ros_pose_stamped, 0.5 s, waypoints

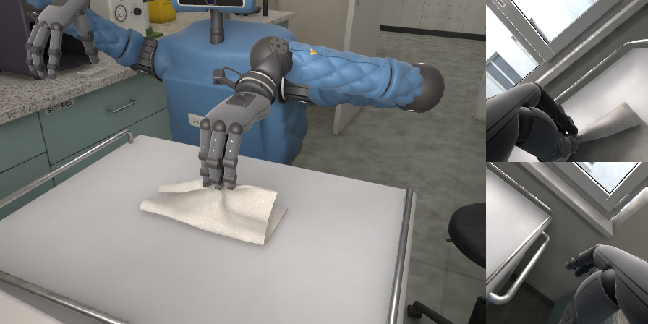R 555 -100 1066, 0 0 -100, 100 0 0, 96, tips 17 -13 122, 29 106 124, 6 107 125, -18 107 121. L 670 292 977, 38 2 -93, -93 -4 -38, 0, tips 16 -34 124, 24 -52 125, 6 -50 125, -13 -48 121. Camera 1128 570 1282, -79 -40 -46, -46 89 2
right_pose: {position: {x: 0.5546, y: -0.1003, z: 1.0665}, orientation: {x: -0.707, y: -0.707, z: 0.001, w: 0.000}}
right_gripper: {position: 0.0960}
right_thumb: {thumb_x: 0.0168, thumb_y: -0.0127, thumb_z: 0.1219}
right_index: {index_x: 0.0291, index_y: 0.1059, index_z: 0.1235}
right_middle: {middle_x: 0.0056, middle_y: 0.1070, middle_z: 0.1246}
right_ring: {ring_x: -0.0180, ring_y: 0.1068, ring_z: 0.1211}
left_pose: {position: {x: 0.6699, y: 0.2920, z: 0.9767}, orientation: {x: -0.708, y: 0.680, z: -0.132, w: 0.138}}
left_gripper: {position: 0.0004}
left_thumb: {thumb_x: 0.0164, thumb_y: -0.0344, thumb_z: 0.1240}
left_index: {index_x: 0.0239, index_y: -0.0523, index_z: 0.1254}
left_middle: {middle_x: 0.0056, middle_y: -0.0503, middle_z: 0.1254}
left_ring: {ring_x: -0.0126, ring_y: -0.0478, ring_z: 0.1214}

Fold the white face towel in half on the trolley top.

right_pose: {position: {x: 0.5546, y: -0.1012, z: 1.0656}, orientation: {x: -0.707, y: -0.707, z: 0.001, w: 0.000}}
left_pose: {position: {x: 0.6418, y: 0.2889, z: 0.9472}, orientation: {x: -0.708, y: 0.680, z: -0.132, w: 0.138}}
left_gripper: {position: 0.0000}
left_thumb: {thumb_x: 0.0184, thumb_y: -0.0503, thumb_z: 0.1187}
left_index: {index_x: 0.0228, index_y: -0.0414, index_z: 0.1215}
left_middle: {middle_x: 0.0056, middle_y: -0.0446, middle_z: 0.1226}
left_ring: {ring_x: -0.0122, ring_y: -0.0477, ring_z: 0.1214}
